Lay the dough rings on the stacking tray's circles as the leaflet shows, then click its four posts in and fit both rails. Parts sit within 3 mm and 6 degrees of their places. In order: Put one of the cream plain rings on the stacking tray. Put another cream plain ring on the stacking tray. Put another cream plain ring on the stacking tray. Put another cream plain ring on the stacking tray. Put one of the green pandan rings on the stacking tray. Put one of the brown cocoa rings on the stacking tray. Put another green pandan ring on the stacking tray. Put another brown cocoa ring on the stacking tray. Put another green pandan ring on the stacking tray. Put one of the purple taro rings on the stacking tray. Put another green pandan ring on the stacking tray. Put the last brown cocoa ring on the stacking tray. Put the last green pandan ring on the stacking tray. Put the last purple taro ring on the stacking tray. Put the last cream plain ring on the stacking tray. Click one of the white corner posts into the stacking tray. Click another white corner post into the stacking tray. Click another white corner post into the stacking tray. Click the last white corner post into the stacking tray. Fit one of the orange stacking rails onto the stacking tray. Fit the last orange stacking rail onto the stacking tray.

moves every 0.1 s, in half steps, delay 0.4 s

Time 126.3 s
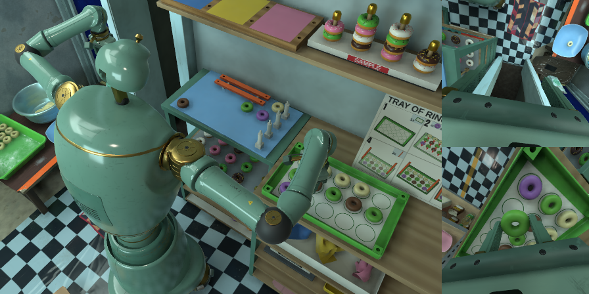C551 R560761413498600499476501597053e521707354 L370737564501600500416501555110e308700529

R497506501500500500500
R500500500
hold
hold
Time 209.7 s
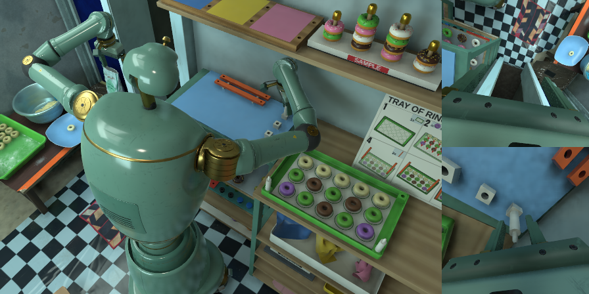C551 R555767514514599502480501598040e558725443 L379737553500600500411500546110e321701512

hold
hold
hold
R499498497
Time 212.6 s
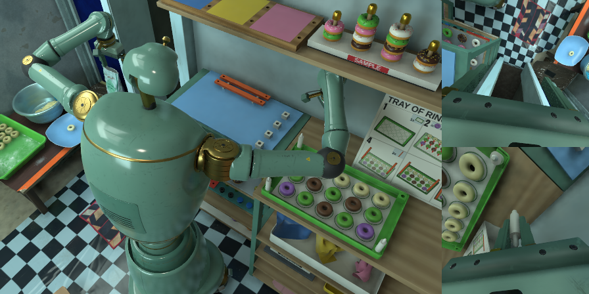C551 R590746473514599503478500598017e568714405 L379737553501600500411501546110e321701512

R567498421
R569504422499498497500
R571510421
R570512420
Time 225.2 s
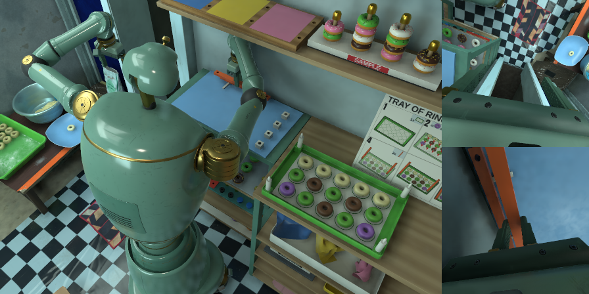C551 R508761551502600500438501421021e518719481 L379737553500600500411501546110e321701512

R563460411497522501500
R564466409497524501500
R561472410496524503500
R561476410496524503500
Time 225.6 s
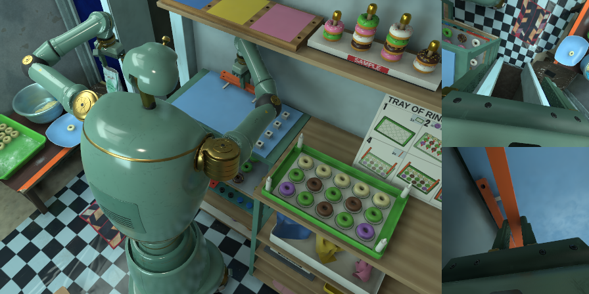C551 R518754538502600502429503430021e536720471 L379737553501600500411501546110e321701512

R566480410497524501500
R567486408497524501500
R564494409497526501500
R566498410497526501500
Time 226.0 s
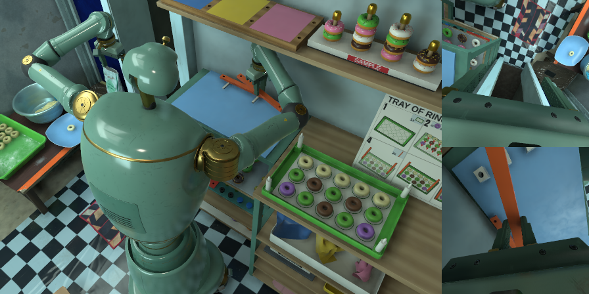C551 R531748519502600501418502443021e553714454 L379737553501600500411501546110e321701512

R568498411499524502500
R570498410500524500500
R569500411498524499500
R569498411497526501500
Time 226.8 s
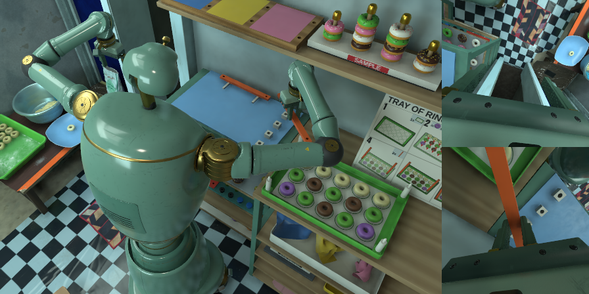C551 R558746482502600499403501474021e568710416 L379737553501600500411501546110e321701512

R564498413500526500500
R562498412500524500500
R562500408498524499500
R562500408498524499500
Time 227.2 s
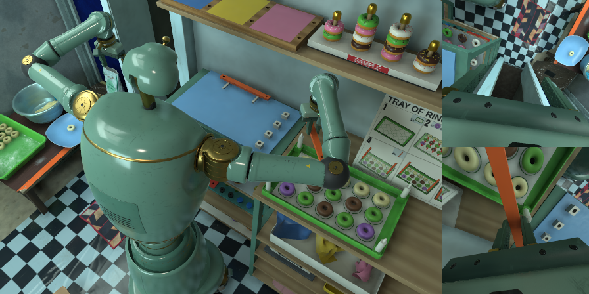C551 R575746460501600499400501495021e566708391 L379737553501600500411501546110e321701512

R567500408500524500500
R566500410500524500500
R566500410498524499500
R568502411499526497500
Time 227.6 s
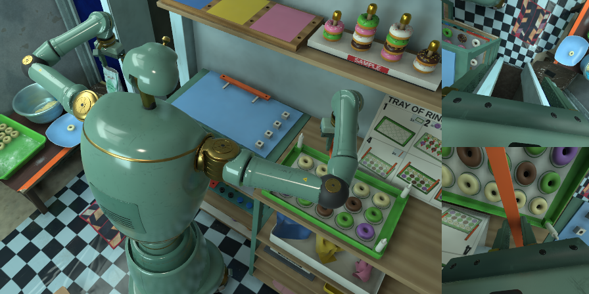C551 R588746440500600499401501514021e561705376 L379737553501600500411501546110e321701512

R568502411499526497500
R565500411500524500500
R565498411500524500500
R565498411499524497500
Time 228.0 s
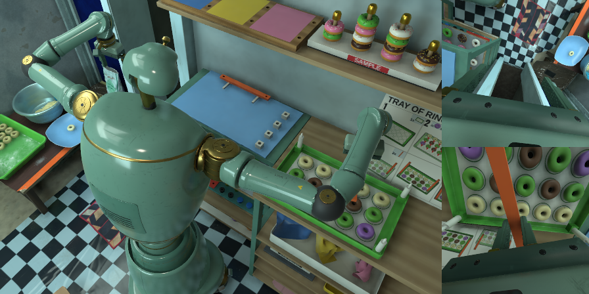C551 R601747423500600499404500529021e557703369 L379737553501600500411501546110e321701512

R561502414499524497500
R552508425498520499500
R539514448498514499500
R523514471499508497500
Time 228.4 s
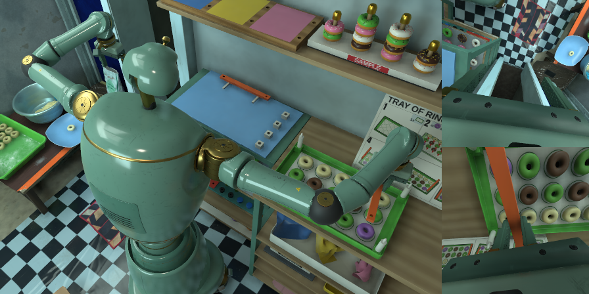C551 R617747401499600499413500549021e555702366 L379737553501600500411500546110e321701512

R508506488499504497500
R501500498
hold
hold
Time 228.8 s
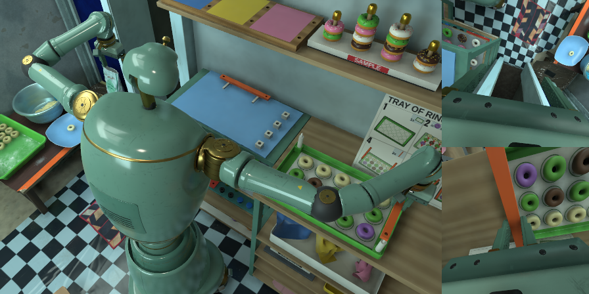C551 R625749389500600499419500559021e557703368 L379737553500600500411500546110e321701512

hold
R502506501
R504514502
R504518502
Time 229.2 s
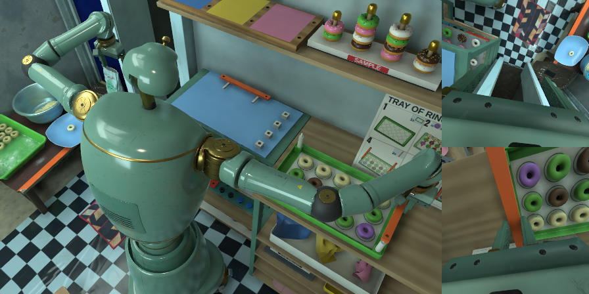C551 R626750389500600499419501559021e557703368 L379737553500600500411500546110e321701512

R500516500
R499518497
R501522498
R503522499
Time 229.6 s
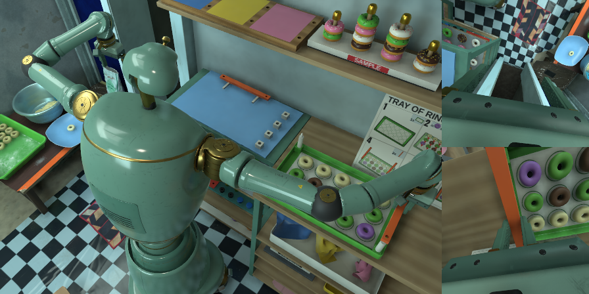C551 R626752389500600499419501559021e557703369 L379737553500600500411500546110e321701512

R502516501
R500510500
hold
hold
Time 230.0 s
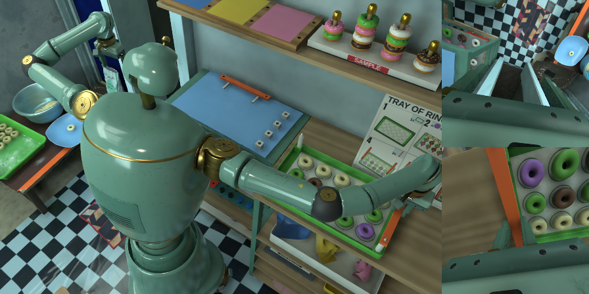C551 R627757389500600499419501559021e557704369 L379737553500600500411500546110e321701512

R500504500
R500500500500500500515
R500498500
hold
hold
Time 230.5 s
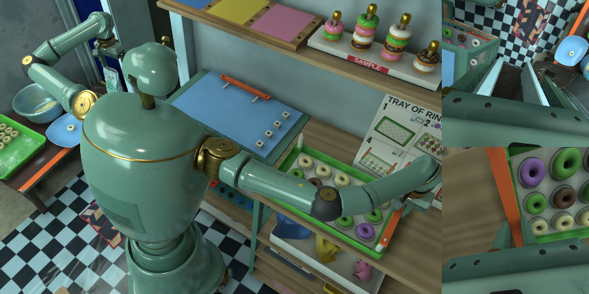C551 R627757389500600499419501559021e557704369 L379737553500600500411501546110e321701512

R500496500
R500484500
R496472503500498500536
R480468524500492500500
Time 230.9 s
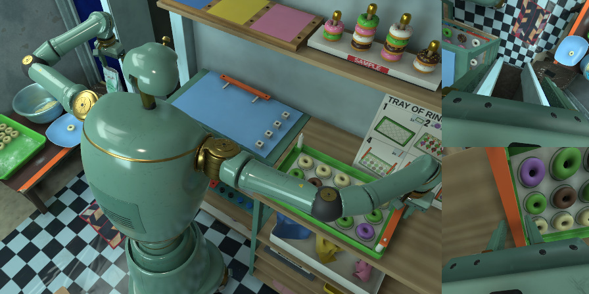C551 R627757389500600498419501559036e557703368 L379737553500600500411500546110e321701512

R462472551500486500500e494498488
R451482570499480502500e494502490
R445490582501476503500e495504493
R438496588502474501500
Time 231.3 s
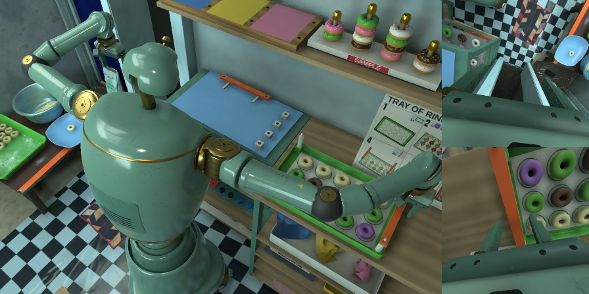C551 R625752391501600499418501557072e557703368 L379737553500600500411500546110e321701512

R435498589502474501500
R435496589501474503500
R437496589501474503500
R438498588500474500500
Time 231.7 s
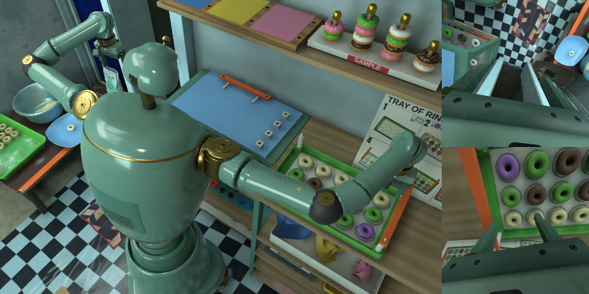C551 R615749406501600499410501544072e556703366 L379737553500600500411500546110e321701512

R436500587500474500500
R436500587501476503500
R436500587501476503500
R437502585500474500500
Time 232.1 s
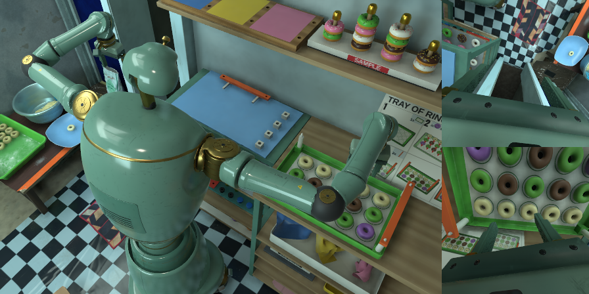C551 R600748427502600498403502524072e558703370 L379737553500600500411500546110e321700512

R436500587502474501500
R437498585501474503500
R440496582499474502500
R440498582500476500500
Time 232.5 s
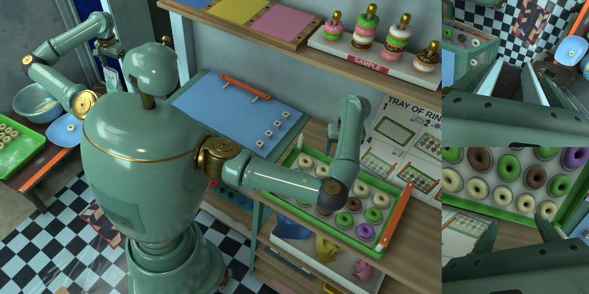C551 R587749446502600498400502505072e563706380 L379737553500600500411500546110e321700512

R439500584502476501500
R439500586502474501500e508506584
R438500588500474500500
R438498588500474500500
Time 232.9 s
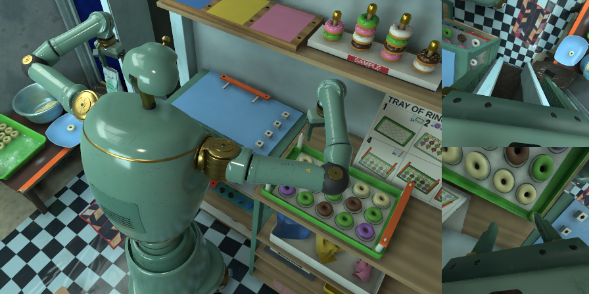C551 R574748465501600498401501486072e567710396 L379737553500600500411500546110e321700512

R439498588502474501500
R440500587503476499500
R439502586503476499500
R439504586502474501500
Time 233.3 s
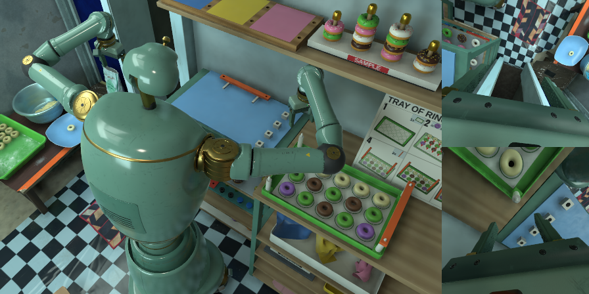C551 R560749484501600498406501467072e568711416 L379737553500600500411500546110e321701512

R439508584500474500500
R439514584500476500500e455520589
R439520584502476501500
R439526584503476499500
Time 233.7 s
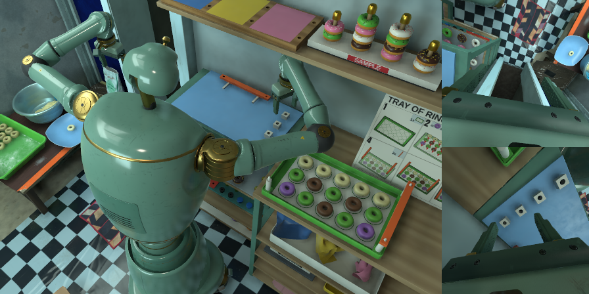C551 R549749501502600499412501452072e565712431 L379737553500600500411500546110e321701512

R438530583503476499500
R441532580502476501500
R448534575502478501500
R461530559503482499500
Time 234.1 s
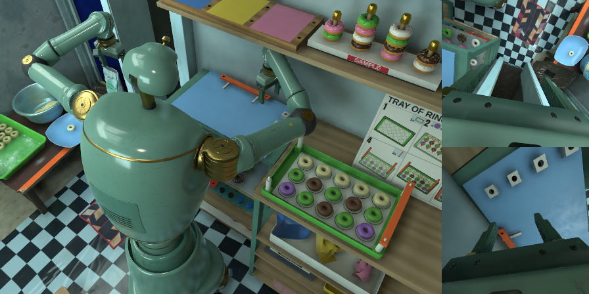C551 R534753522502600499424500434072e552716456 L379737553500600500411500546110e321701512

R475522539503488499500
R489510519e478514514
R500504504
hold
